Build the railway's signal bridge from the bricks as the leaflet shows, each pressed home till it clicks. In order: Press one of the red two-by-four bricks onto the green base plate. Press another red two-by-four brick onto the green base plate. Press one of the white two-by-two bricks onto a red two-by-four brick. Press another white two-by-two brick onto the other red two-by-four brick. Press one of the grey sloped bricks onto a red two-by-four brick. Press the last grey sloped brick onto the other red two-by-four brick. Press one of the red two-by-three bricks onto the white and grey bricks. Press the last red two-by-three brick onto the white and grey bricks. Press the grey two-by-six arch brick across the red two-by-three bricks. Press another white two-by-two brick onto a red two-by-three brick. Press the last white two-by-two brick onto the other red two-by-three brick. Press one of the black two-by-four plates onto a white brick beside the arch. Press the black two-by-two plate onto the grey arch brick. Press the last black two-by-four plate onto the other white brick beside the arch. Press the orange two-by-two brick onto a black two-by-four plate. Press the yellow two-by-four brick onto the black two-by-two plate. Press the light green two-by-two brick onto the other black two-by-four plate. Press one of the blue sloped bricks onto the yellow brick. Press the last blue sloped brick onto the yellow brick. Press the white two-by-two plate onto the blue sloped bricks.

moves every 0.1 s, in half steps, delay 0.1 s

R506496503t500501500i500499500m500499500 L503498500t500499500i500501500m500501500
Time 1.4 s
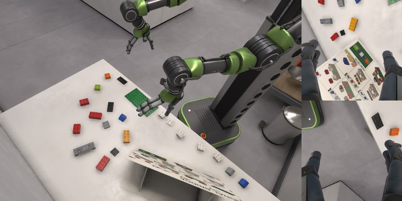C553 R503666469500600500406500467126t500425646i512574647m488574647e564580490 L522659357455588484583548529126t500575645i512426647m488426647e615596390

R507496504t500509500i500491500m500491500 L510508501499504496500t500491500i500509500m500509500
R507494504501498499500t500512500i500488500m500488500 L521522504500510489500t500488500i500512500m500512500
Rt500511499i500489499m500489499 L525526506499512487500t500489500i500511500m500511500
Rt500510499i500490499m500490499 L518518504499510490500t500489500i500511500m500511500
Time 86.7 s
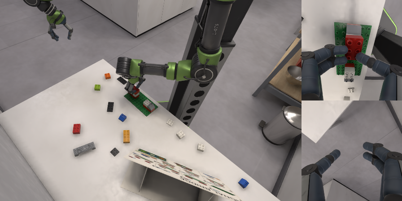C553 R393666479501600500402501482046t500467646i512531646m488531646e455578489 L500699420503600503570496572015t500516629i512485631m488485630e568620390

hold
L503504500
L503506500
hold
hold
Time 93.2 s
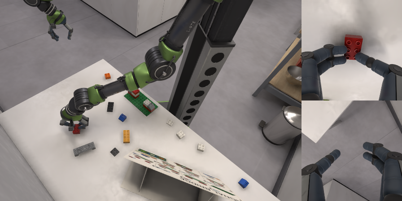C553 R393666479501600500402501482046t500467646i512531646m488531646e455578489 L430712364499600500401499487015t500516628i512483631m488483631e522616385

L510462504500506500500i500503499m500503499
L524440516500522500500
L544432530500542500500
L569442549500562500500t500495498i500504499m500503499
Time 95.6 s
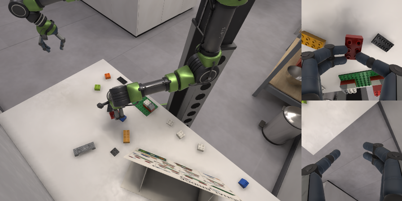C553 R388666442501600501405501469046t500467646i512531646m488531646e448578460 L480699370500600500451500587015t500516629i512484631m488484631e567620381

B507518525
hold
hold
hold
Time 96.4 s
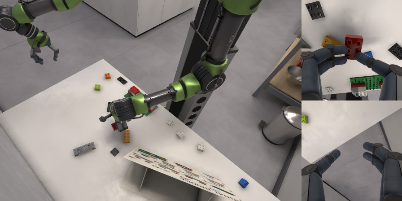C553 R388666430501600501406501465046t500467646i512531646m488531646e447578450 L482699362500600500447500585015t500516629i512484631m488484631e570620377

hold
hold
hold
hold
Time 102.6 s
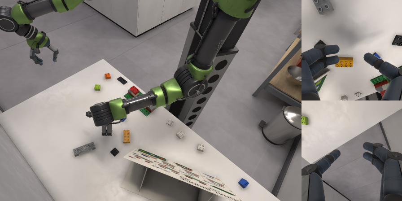C553 R388666430501600501406501465046t500467646i512531646m488531646e447578451 L467697354500600501488499599045t500531629i512470631m488470630e545620367

L404530415499454501500
L416534428499458501500
L432536441499466501500
L455536460499476501500
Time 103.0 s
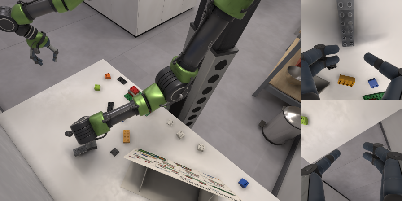C553 R388666430501600501406501465046t500467646i512531646m488531646e447578451 L450703340500600501462500593045t500531629i512470631m488470630e528614357

L473532476499486501500
L490520490
L497508497
hold
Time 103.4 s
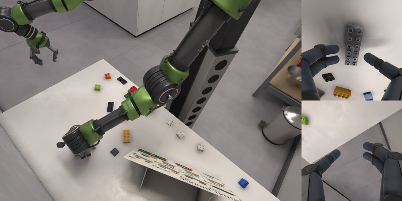C553 R388666430501600501406501465046t500467646i512531646m488531646e447579451 L445708335500600500454500589045t500531629i512470631m488470630e522611354

hold
hold
L501504501t500496500i500504500m500504500
L503508503500502500500t500488500i500512500m500512500
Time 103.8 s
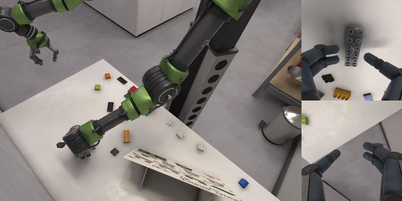C553 R388666430501600501406501465046t500467646i512531646m488531646e447579451 L445708335500600500454500589044t500531629i512470631m488470630e522611354

L503510503t500488500i500512500m500512500
L501510501t500498500i500501500m500501500
L501510501t500495498i500504499m500504499
L501508501t500499500i500501500m500501500
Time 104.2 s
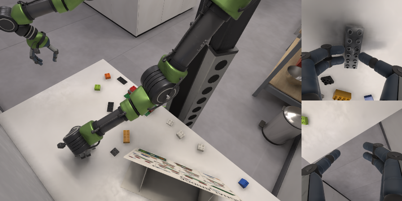C553 R388666430501600501406501465046t500467646i512531646m488531646e447579451 L445711335500600500455500589027t500522629i512478631m488478630e520610353

L504508501t500494498i500505499m500505499
L503508500t500493497i500506498m500506498
Lt500499500i500501500m500501500
Lt500503502i500500501m500500501
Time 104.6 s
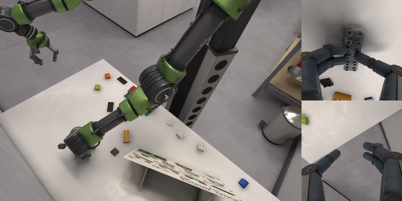C553 R388666430501600501406501465046t500467646i512531646m488531646e447579451 L445712335500600500455500589016t500516627i512483629m488483629e519610353

Lt500504503
Lt500504503
Lt500504503
Lt500499503i500504501m500504501
Lt500497502i500505500m500505500
L503504503t500497501i500502500m500502500
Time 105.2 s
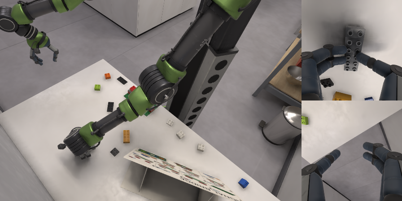C553 R388666430501600501406501465046t500467646i512531646m488531646e447578451 L445712335500600500455500589016t500516629i512484631m488484631e519610352

Lt500499499i500502498m500502498
L503504503t500498499i500504498m500504498
L504490501t500498499
L504474504
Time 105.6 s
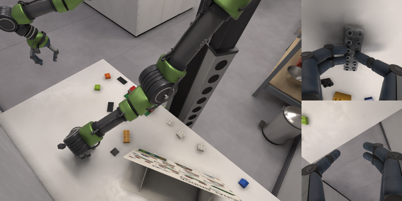C553 R388666430501600501406501465046t500467646i512531646m488531646e447578451 L445712335500600500455500589015t500515629i512484631m488483631e519610353

L511452514500508500500
L525436528500516500500t500496497
L542434548500526500500t500495497i500504498m500504498
L557438565500534500500
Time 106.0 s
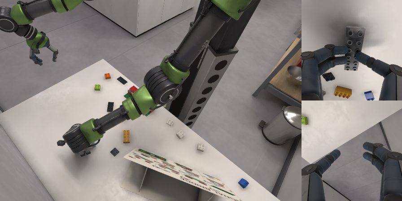C553 R388666430501600501406501465046t500467646i512531646m488531646e447579451 L447704338499600500460500592015t500516629i512485631m488485631e528615358

L569448581499540499500t500494497i500505498m500505498
L578454592499544499500
L585462602501546499500t500492496
L589468606501548499500i500506497m500506497
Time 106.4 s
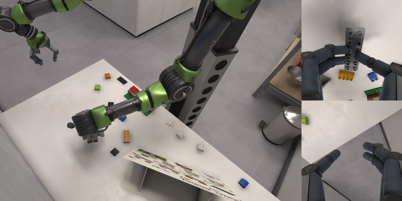C553 R388666430501600501406501465046t500467646i512531646m488531646e447578451 L459695352499600499483501598015t500516629i512485631m488485631e543619367

L592474609501548499500
L595478612501550499500t500491495i500507497m500507497
L595482614501550499500
L595486614501550499500t500490494i500508496
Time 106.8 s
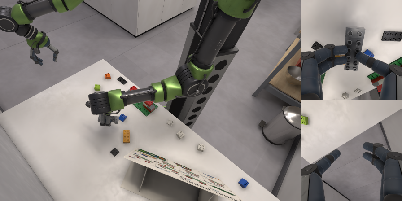C553 R388666430501600501406501465046t500467646i512531646m488531646e447578451 L474690371499600499512501599015t500516629i512484631m488484631e558621373

L593490613501548499500
L595494612501548499500
L593498610501548499500
L592502606503548500500
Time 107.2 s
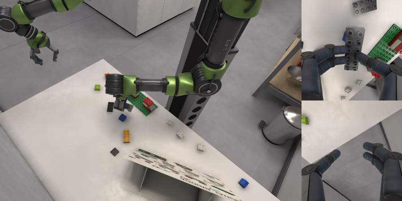C553 R388666430501600501406501465046t500467646i512531646m488531646e447578450 L490689390500600499540501592015t500516629i512484631m488484631e570620372

L585508599503546500500
L576514590503542500500
L561522572501534499500
L545526554501524499500
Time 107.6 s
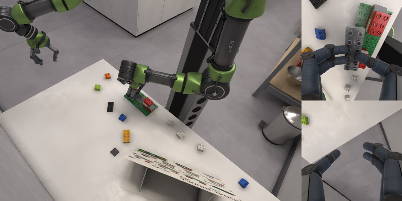C553 R388666430501600501406501465046t500467646i512531646m488531646e447578450 L504690407499600499563501578015t500516629i512484631m488484631e575620367

L528522531501514499500
R504498501
hold
hold
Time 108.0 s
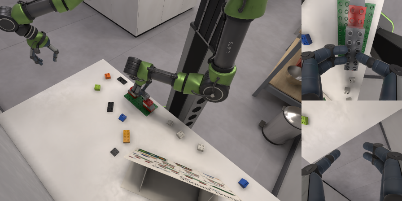C553 R388666430501600501406501465046t500467646i512531646m488531646e447578451 L509693412500600500569500572015t500516629i512484631m488484631e574620366

hold
L500500500499500501500
L500500500497502503500
L501502501
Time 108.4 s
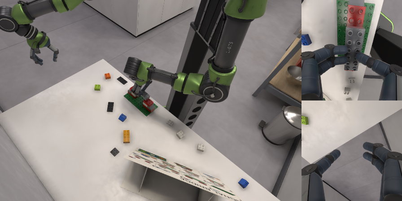C553 R388666430501600501406501465046t500467646i512531646m488531646e447578451 L509694412499600499569501572015t500516629i512484631m488484631e574620366

L501504501
L501508501
L501512501
L501514501
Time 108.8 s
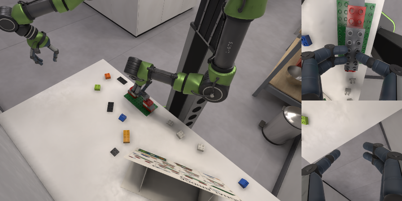C553 R388666430501600501406501465046t500467646i512531646m488531646e447578451 L509695412499600499570502572015t500516629i512484631m488484631e574620366

L503516500
L503520500
L503520500
L501520499
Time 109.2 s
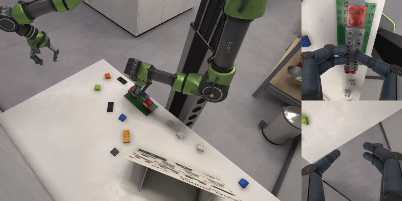C553 R388666430501600501406501465046t500467646i512531646m488531646e447578451 L509696412498600499570502572015t500516628i512484630m488484630e574620366

Lt500491496m500509497
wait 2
L503510500t500495499i500504499m500504499
L503504500t500499500i500501500m500501500
L503500500t500502500i500499500m500499500
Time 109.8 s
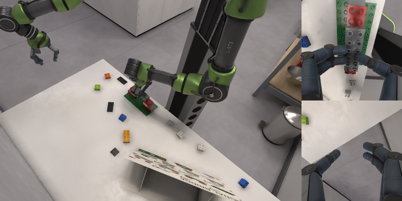C553 R388666430501600501406501465046t500467646i512531646m488531646e447578450 L509696412499600499570502572015t500516627i512484630m488484630e574620366

L503498500t500503500i500497500m500497500
L503494500t500504500i500495500m500495500
L499488501t500509501i500491500m500491500
L482480504503494508500t500512501i500488500m500488500
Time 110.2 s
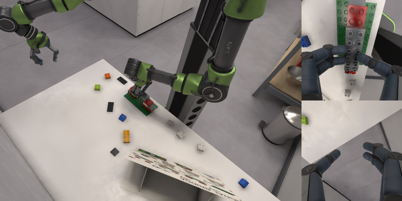C553 R388666430501600501406501465046t500467646i512531646m488531646e447578451 L509696412499600499570502572022t500519627i512481630m488481630e574620366

L456472504506490517500t500510502
L428454482507490524500
L411438453506496528500t500503501
L405426425501502530500
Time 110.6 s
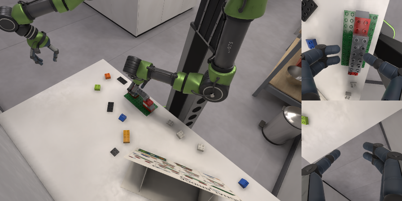C553 R388666430501600501406501465046t500467646i512531646m488531646e447578451 L500690411489599502566506575044t500530629i512470630m488470630e574620367

L411422408499510533500
L422424397494516534500
L431426388489520537500
L443432381483524540500
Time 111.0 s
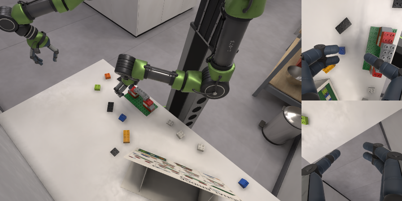C553 R388666430501600501406501465046t500467646i512531646m488531646e447578451 L484677395471596503568519571045t500531629i512470630m488470630e575620371

L455436378477528540500
L470442374470534535500
L483446373465538530500
L497452370460542523500
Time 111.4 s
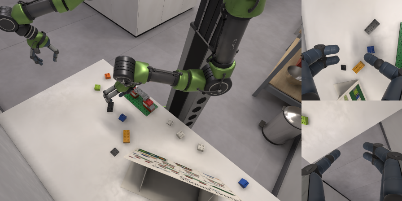C553 R388666430501600501406501465046t500467646i512531646m488531646e447578451 L475666374450587499572542555045t500531629i512470630m488470630e576619375

L510456371458542517500
L523462373455544509500
L535466377455546500500
L551472381455546492500
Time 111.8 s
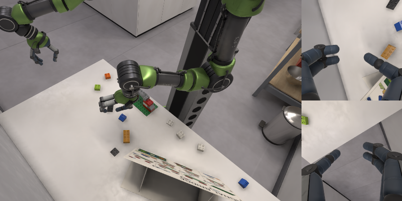C553 R388666430501600501406501465046t500467646i512531646m488531646e447578451 L477658352441580493577559523045t500531629i512470630m488470630e576619379

L562474384459544484500
L576478390463542477500
L585480395466542472500
L596484401472540466500
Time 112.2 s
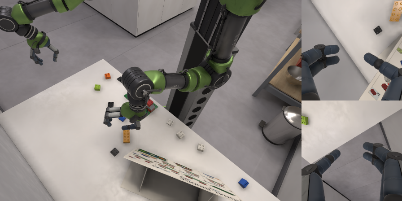C553 R388666430501600501406501465046t500467646i512531646m488531646e447578451 L487654332446583490584553488045t500531629i512470630m488470630e575619383

L603484408477536463500
L614486416486532460500
L622488426491528458500
L630490435499524459500
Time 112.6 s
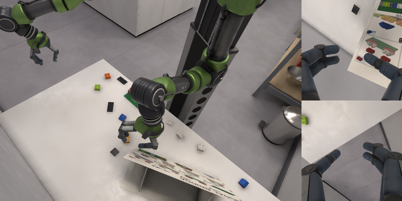C553 R388666430501600501406501465046t500467646i512531646m488531646e447578451 L505651316462592491587533463045t500531629i512470630m488470630e571620385

L634494445506520460500
L640498456513514465500
L644504469518508467500
L644514483523498475500
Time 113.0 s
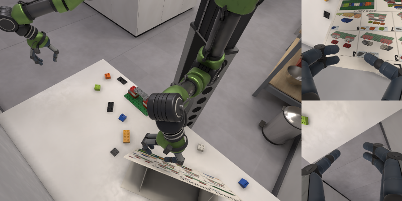C553 R388666430501600501406501465046t500467646i512531646m488531646e447578451 L529651307481598498588516454045t500531629i512470630m488470630e566620386

L644526497524490479500
L641544511521484484500
L636560525517484489500
L627578539511484492500
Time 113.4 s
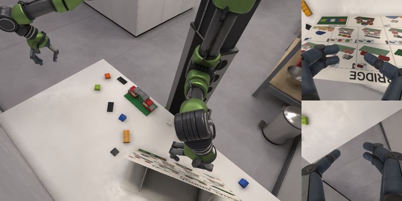C553 R388666430501600501406501465046t500467646i512531646m488531646e447578451 L553656306492599511591512461045t500531629i512470630m488470630e562620389

L615592549506486492500
L602604556499490493500
L591612562493492493500
L581618566487496493500
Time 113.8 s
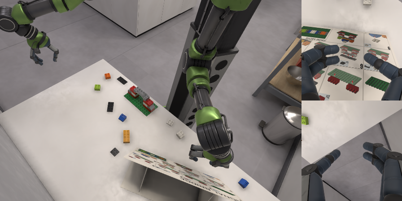C553 R388666430501600501406501465046t500467646i512531646m488531646e447578451 L573671314494599514594510469045t500531629i512470630m488470630e558617399

L571620571486496492500
L559620579484498493500
L550618586486500494500
L535606592487500496500
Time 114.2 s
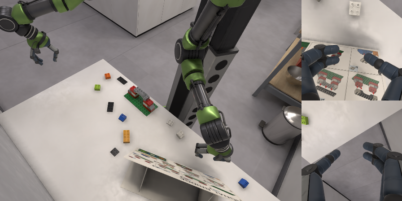C553 R388666430501600501406501465046t500467646i512531646m488531646e447578451 L585692326497600506595504470045t500531629i512470630m488470630e549613409

L524590595490500496500
L510564586493500496500
L503542574
L500520545
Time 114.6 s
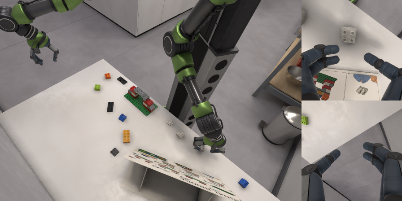C553 R388666430501600501406501465046t500467646i512531646m488531646e447578451 L589706341499600501595501470045t500531629i512470630m488470630e537609414

L500510523
hold
hold
hold
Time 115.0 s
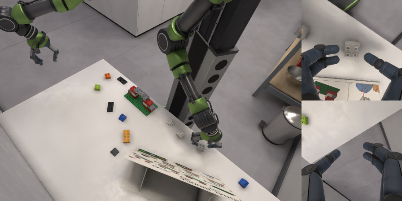C553 R388666430501600501406501465046t500467646i512531646m488531646e447578451 L588708345500600500595500470045t500531629i512470630m488470630e535608414

L500504500t500496500i500504500m500504500
L497508497t500488500i500512500m500511500
L497512497t500488500m500511500
L500512497t500499499i500501500m500501500
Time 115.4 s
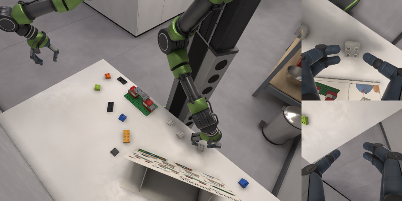C553 R388666430501600501406501465046t500467646i512531646m488531646e447578451 L588709345500600500595500470031t500524630i512476630m488476630e537608414

L503512500t500496498i500503499m500503499
L503510500t500499500i500501500m500500501
L503510500t500494498i500504499m500504499
L503510500t500493497i500506498m500505498
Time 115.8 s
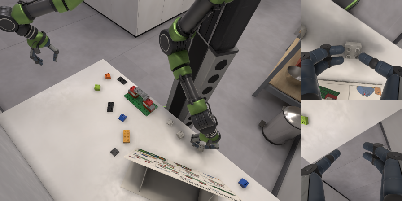C553 R388666430501600501406501465046t500467646i512531646m488531646e447578451 L588711344500600500595500470024t500520629i512480630m488479630e537609414

L501508501t500499501i500502500m500503500
Lt500500501
Lt500499500i500501500m500502500
Li500502500
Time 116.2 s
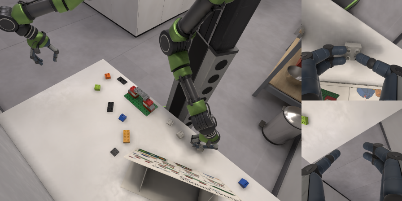C553 R388666430501600501406501465046t500467646i512531646m488531646e447578451 L588712344500600500595500470016t500516627i512483630m488483630e537609413

L503502500t500499501
hold
Lt500498500i500502499
L501500499i500503499m500502500
L501482490
L504456476t500497499i500504499m500503500
L504426448t500496498m500503499
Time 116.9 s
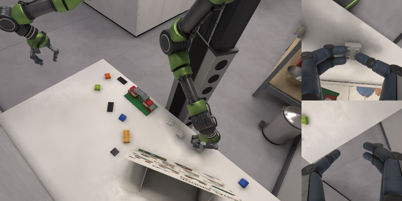C553 R388666430501600501406501465046t500467646i512531646m488531646e447578451 L588709343500600500595500470015t500516628i512484630m488484630e538609414

L503404421500502500500t500495498i500504499m500504499
L497392404503502500500t500494497i500505498m500504498
L490386402t500493497m500505498
L480384407506498500500i500506497
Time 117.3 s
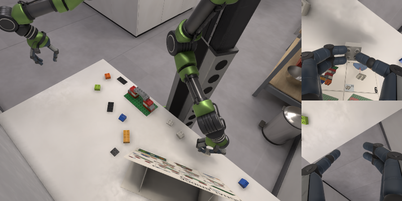C553 R388666430501600501406501465046t500467646i512531646m488531646e447578451 L587692328501600501595500470015t500515628i512484630m488484630e547612412

L469382412506496500500t500492496i500507497m500506497
L457382418506492497500
L448382425503492497500
L438384432499492496500
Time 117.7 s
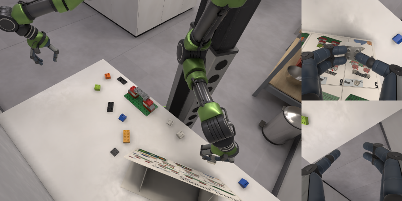C553 R388666430501600501406501465046t500467646i512531646m488531646e447578451 L580671314503600504596499473015t500515628i512484630m488484630e557616403

L428388436493494499500
L417394439484498499500
L408402442477500500500t500491495
L398412449469502503500
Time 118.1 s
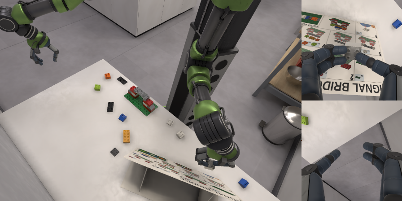C553 R388666430501600501406501465046t500467646i512531646m488531646e447578451 L566652303504600496597495475015t500515628i512484630m488484630e562619392

L388422456465502510500
L378436469462500518500
L371450482462498527500
L366466496468496535500
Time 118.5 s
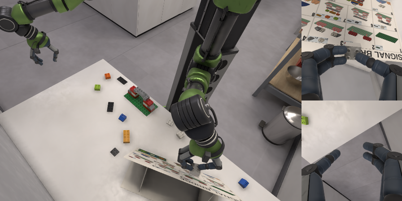C553 R388666430501600501406501465046t500467646i512531646m488531646e447578451 L545640296497597474597497476015t500515628i512483630m488484630e566620386

L364476509473496544500
L364486520480492551500
L367492531489490557500
L370496543499486558500
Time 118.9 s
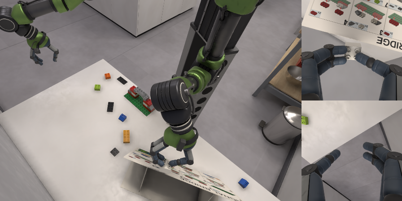C553 R388666430501600501406501465046t500467646i512531646m488531646e447578451 L521637298473588461596520479015t500515628i512483630m488484630e569620385

L376500554507482561500
L381502562516478561500
L388502572523474559500
L395502579531472557500
